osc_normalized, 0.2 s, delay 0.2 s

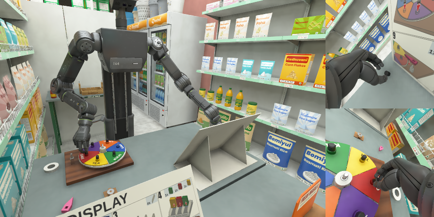R 316 -286 77, 0 0 -100, 87 -50 0, 9, tips 12 27 105, 21 48 105, 5 49 106, -8 35 50, -18 34 45. L 488 486 37, 0 0 -100, -18 -98 0, 24, tips 13 -21 104, 20 -57 105, 6 -57 105, -8 -34 55, -18 -32 50. Base. Camera 1103 -332 540, -81 49 -32, 51 86 3

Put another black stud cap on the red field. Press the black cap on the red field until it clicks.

[0.030, -0.017, 0.034, 0.000, 0.000, 0.000, 0.42, -0.001, -0.047, -0.001, 0.000, 0.053, -0.001, 0.000, 0.054, -0.001, 0.000, 0.000, 0.012, -0.004, -0.001, 0.008, -0.002, -0.005, -0.030, 0.000, 0.000, 0.000, 0.69, 0.000, -0.009, 0.000, 0.000, 0.018, 0.001, 0.000, 0.019, 0.001, 0.000, 0.000, 0.000, 0.000, 0.000, 0.000, 0.000, 0.000, 0.000]
